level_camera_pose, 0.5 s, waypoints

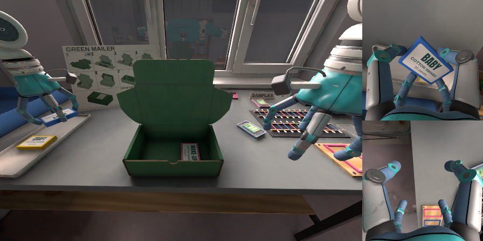R 235 165 176, 1 100 0, 72 -1 70, 97, tips 0 -55 123, 55 0 123, 0 55 123, -55 0 123. L -389 202 323, 0 100 0, 83 1 -55, 52, tips 0 41 123, 43 0 123, 0 -24 120, -45 0 123. Base. Head 0 35. Camera 1042, 0 57 82, 100 0 0
R559541294501600500572499570097t500500500i500500500m500500500r500500500 L403551331500600500583501445052t500500500i500500500m500500500r500500500 B500500500 E500500

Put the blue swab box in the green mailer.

R559541294501600500572499570098 L439551312500600499572499431037t500492499i485500498r515500498
